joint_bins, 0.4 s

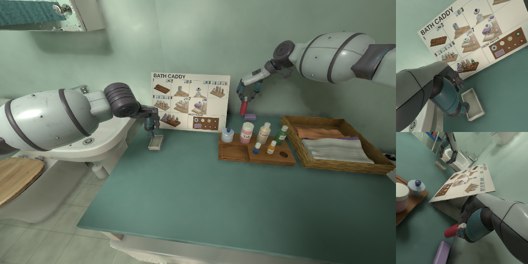R joints -47 133 69 65 133 -57 -71, 911 -342 154, 15 -5 -99, 29 96 0, 10, tips 22 44 153, 30 76 154, 6 73 155. L joints 109 50 -82 111 52 -70 58, 770 152 85, -1 0 -100, -99 14 1, 41, tips 22 -27 153, 30 -88 155, 5 -89 154. Torso joints 370. Base. Head -6 41. Camera 240 -8 527, 75 -7 -66, -10 -100 0

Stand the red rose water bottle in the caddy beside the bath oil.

136 104 127 143 126 118 120 0 129 129 128 128 126 128 127 127 128 128 128 128 128 128 128 128 88 128 128 128 128 128 128 128 128 128 128 128 128 128 128 128
